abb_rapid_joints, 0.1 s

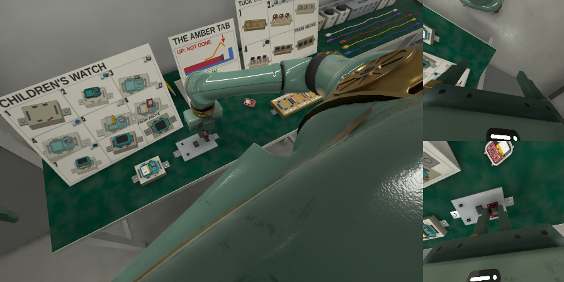R joints 34 56 -57 107 84 -96 -87, 377 -309 51, 0 -1 -100, -33 -94 1, 20. L joints 51 40 -43 116 133 -157 124, 411 221 237, 0 0 -100, 0 100 0, 110. Torso joints 406. Base. Camera 91 -49 628, 36 -37 -86, -72 -70 0
T_ROB_R: MoveAbsJ [34.0,55.6,-56.5,106.5,84.1,-96.4,-87.5], vmax, fine, tool0;
T_ROB_R: g_MoveTo 19.8;
T_ROB_L: MoveAbsJ [51.0,40.0,-43.1,116.0,133.4,-156.8,124.5], vmax, fine, tool0;
T_ROB_L: g_MoveTo 110.0;
Set_torso [406.5];
Set_base [0.0,0.0,0.0];

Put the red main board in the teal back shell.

T_ROB_R: MoveAbsJ [37.1,52.7,-57.9,107.9,86.3,-101.5,-82.1], vmax, fine, tool0;
T_ROB_R: g_MoveTo 15.9;
T_ROB_L: MoveAbsJ [50.9,40.0,-43.0,115.9,133.4,-156.8,124.4], vmax, fine, tool0;
Set_base [0.2,-0.2,0.0];
